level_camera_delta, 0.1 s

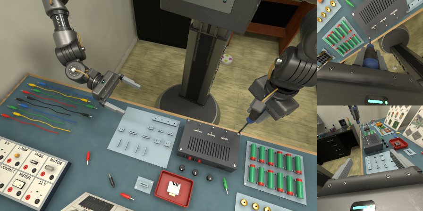R -114 551 372, 89 25 -38, -40 0 -92, 110. L 290 494 270, 0 100 0, -41 0 91, 29. Base. Camera 719, -1 85 53, 100 2 0

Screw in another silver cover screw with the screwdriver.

R500500500 L500500500499446500471 B500500500
